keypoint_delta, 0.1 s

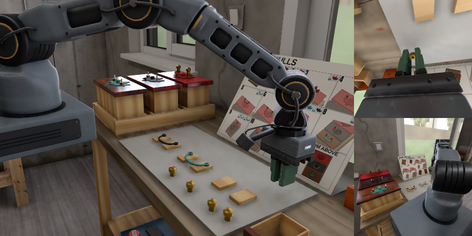R 225 322 568, 0 100 0, -49 0 87, 12. Base. Camera 376, 0 32 95, 100 0 0

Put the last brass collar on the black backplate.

R476471542494500511506500489 B500500500
